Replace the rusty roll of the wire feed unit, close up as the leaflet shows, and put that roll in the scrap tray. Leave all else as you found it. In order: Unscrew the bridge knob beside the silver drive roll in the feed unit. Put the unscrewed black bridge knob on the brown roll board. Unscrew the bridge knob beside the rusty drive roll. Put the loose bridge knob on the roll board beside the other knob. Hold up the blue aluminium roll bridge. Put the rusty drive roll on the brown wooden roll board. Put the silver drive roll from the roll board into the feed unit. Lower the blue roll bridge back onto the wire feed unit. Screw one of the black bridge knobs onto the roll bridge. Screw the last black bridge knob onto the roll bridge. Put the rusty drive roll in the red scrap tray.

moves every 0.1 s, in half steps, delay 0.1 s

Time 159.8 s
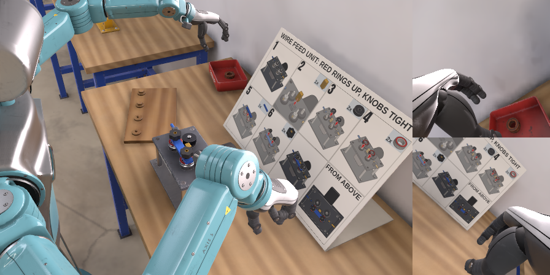C540 R528650363501600500590500544018t515523624i515570625m507544574e470632296 L506659557529596506420528447060t515490624i524416625m507415625e400625531

done
